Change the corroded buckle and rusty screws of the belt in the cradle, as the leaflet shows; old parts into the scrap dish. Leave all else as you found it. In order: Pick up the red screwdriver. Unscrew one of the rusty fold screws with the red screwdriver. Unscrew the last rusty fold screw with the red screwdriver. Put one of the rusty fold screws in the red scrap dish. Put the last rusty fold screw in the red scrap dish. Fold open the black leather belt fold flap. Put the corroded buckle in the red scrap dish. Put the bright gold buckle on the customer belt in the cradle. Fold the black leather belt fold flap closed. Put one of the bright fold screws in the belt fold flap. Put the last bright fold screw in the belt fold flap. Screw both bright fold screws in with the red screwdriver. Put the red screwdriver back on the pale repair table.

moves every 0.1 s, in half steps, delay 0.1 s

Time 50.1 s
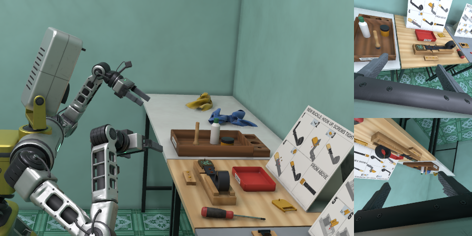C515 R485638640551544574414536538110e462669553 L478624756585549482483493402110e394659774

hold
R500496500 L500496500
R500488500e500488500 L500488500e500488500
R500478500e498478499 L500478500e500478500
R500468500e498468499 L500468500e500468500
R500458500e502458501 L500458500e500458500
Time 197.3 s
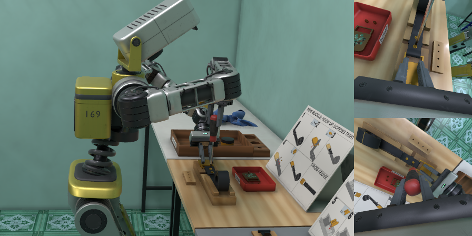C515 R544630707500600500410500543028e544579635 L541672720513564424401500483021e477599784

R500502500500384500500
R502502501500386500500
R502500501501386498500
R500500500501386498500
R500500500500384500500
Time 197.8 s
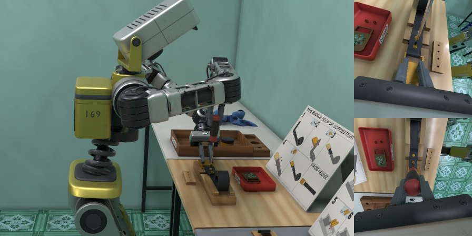C515 R544631707500600500414500448028e544581635 L541672720513564424401500483021e477599784

R502500501500384500500
R502500501500386500500
R500500500500386500500
R500500500500384500500
R500502500501392498500
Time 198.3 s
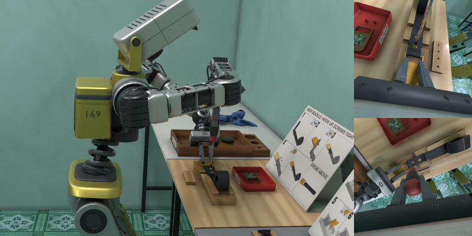C515 R544631707500600500507500400028e545582635 L541672720513564424401500483021e477599784

R500508500499434497500
R500514500498486499500
R502512501500546500500
R502510501499592502500
R502510501500612500500
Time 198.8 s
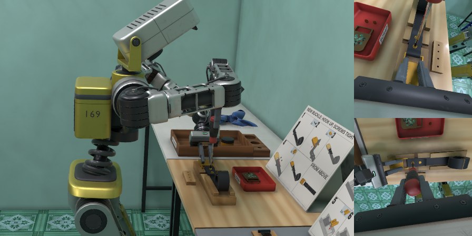C515 R544632707500600500522500403028e545583635 L541672720513564424401500483021e477599784

R500510500498616499500
R500510500500616500500
R500510500500618500500
R502510501500618500500
R502510501499618502500
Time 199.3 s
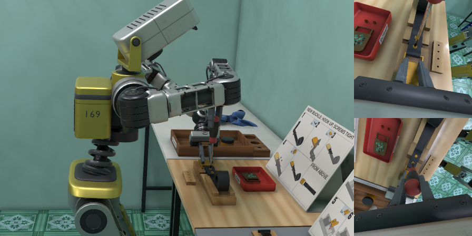C515 R544632707500600500424500435028e544582635 L541672720513564424401500483021e477599784

R502510501500618500500
R500510500500616500500
R500510500500616500500
R502510501500618500500
R502510501499618502500
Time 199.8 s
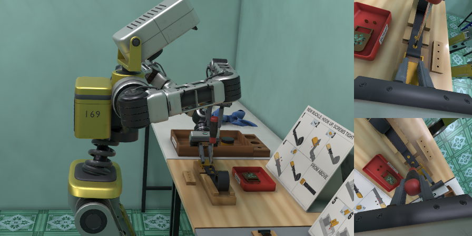C515 R543632707500600500407500537028e544580635 L541672720513564424401500483021e477599784

R502510501499618502500
R500510500498616499500
R500510500498616499500e499500502
R502510501498618499500
R502510501499618502500
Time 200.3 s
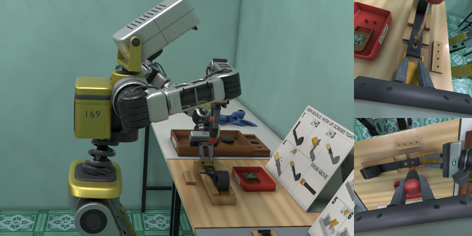C515 R543632708500600501502499600028e544578635 L541672720513564424401500483021e477599784

R502510501500618500500
R500510500498616499500
R502510501498616499500
R502510501500610500500
R502510501500570500500
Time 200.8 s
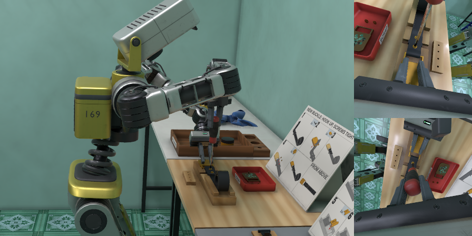C515 R544632708500600501584500555028e543575635 L541672720513564424401500483021e477599784

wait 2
R502510501500502500500
R502508501
R500500500
R500490500500492500500
R500488500500452500500
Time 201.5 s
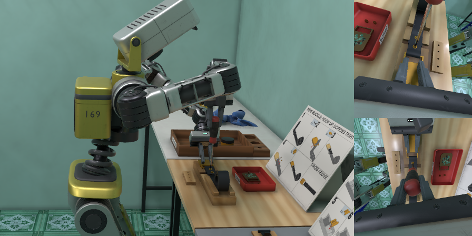C515 R544632708500600501593500537028e543574635 L541672720513564424401500483021e477599784

R500494500500410500500
R500500500500390500500
R500500500500386500500
R500502500501386498500
R500502500501384498500
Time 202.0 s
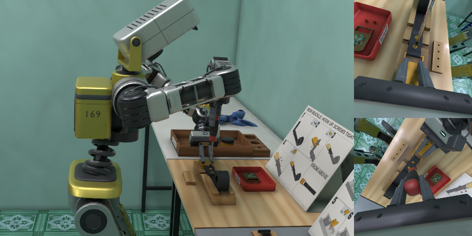C515 R544631707499600500539500592028e543576635 L541672720513564424401500483021e477599784

R500500500500384500500
R502500501500386500500
R500500500501386498500
R500500500501384498500
R500500500500384500500
